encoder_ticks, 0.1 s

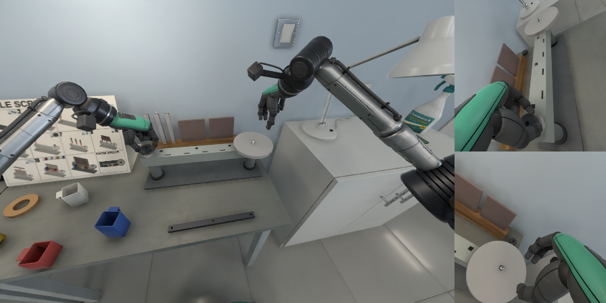R joints 79 47 -47 104 52 -92 43, 593 -205 243, 0 0 -100, 100 -2 0, 42, tips 15 18 124, 24 76 125, 6 76 125, -10 40 66, -21 39 60. L joints 68 43 -40 86 83 -80 -33, 592 191 158, 0 0 -100, -47 88 0, 7, tips 19 -32 124, 17 -64 124, 7 -45 63, -10 -43 56, -22 -42 51. Torso joints 182. Base. Head -8 30. Camera 177 -13 494, 74 -12 -66, -14 -99 3
2946,2580,1508,3230,2644,1004,2533,42,15,18,124,24,76,125,6,76,125,-10,40,66,-21,39,60,2821,2541,1591,3027,2995,1137,1675,7,19,-32,124,17,-64,124,7,-45,63,-10,-43,56,-22,-42,51,182,0,0,2048,1958,2390

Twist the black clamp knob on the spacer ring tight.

2947,2578,1507,3226,2643,1005,2531,42,15,18,124,24,76,125,7,76,125,-10,40,66,-21,39,60,2860,2495,1583,2930,3050,1062,1498,1,11,-39,121,16,-60,122,7,-45,63,-10,-42,57,-22,-42,51,182,0,0,2048,1958,2390
